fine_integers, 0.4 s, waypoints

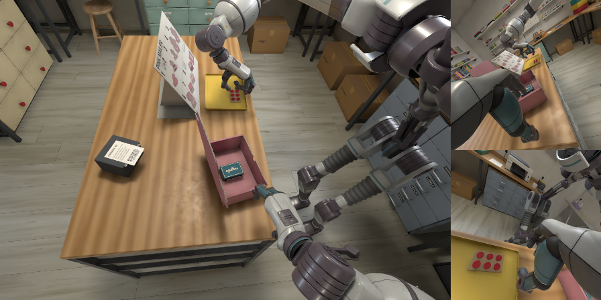R 467 -403 923, -1 2 -100, -85 53 2, 36, tips 23 19 141, 23 97 143, 9 54 93. L 556 146 949, 1 -26 -97, -4 96 -26, 95, tips 21 0 153, 30 -116 155, 6 -116 154. Base. Camera 774 295 1574, -21 -52 -83, -96 29 6
46670,-40298,92341,-15277,27436,344,3619,2260,1896,14123,2265,9704,14338,889,5405,9269,55564,14642,94944,-671,31095,-4134,9518,2104,-37,15344,2974,-11590,15451,573,-11601,15425,0,0,0

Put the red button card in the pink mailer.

44306,-48015,86056,-19694,24614,273,3648,2233,1888,14098,2193,9672,14381,890,5406,9282,55540,14644,94950,-670,31096,-4123,9500,2098,-51,15347,2972,-11593,15448,571,-11585,15423,-3,-2,0
